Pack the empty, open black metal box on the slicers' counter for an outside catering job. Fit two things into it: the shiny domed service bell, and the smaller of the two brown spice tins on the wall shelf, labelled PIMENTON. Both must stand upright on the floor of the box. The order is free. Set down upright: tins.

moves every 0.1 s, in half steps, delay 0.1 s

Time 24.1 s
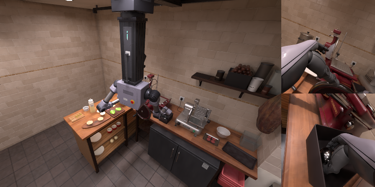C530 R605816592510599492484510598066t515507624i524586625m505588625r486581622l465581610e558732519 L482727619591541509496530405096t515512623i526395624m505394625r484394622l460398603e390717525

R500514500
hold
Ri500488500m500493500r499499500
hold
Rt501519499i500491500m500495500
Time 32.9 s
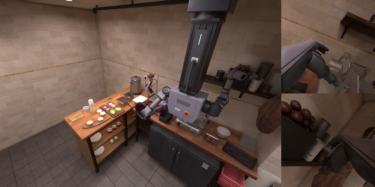C530 R774614509562577515574436519076t515501625i525592625m505593625r485592622l462592608e718670504 L628727577591541493479530407096t515512623i526395624m505394625r484394622l460398603e520717502

hold
hold
hold
hold
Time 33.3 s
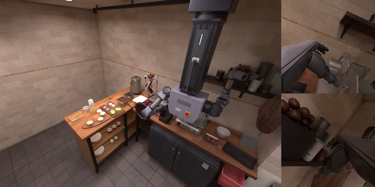C530 R775614509562577515574436519076t515501625i525592625m505593625r485592622l462592608e720670504 L628727577591541493479530407096t515512623i526395624m505394625r484394622l460398603e521717501

R529500498500500506500
R562500496498502515500
R596496492498504521500
R610496492499504523500
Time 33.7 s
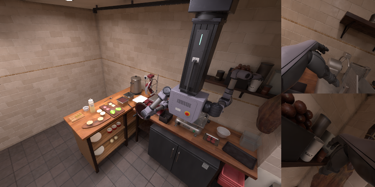C530 R785614508555582513580443519076t515501625i525592625m505593625r485592622l462592608e726666498 L628727577591541493479530407096t515512623i526395624m505394625r484394622l460398603e521717501

R622498491497504526500
R621500491497502526500
R602500491501502523500
R575498492501502516500
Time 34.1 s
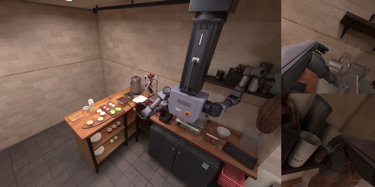C530 R807614506539591511590460518076t515501625i525592625m505593625r485592622l462592608e734652489 L628727577591541493479530407096t515512623i526395624m505394625r484394622l460398603e521717501

R543498496
hold
hold
hold
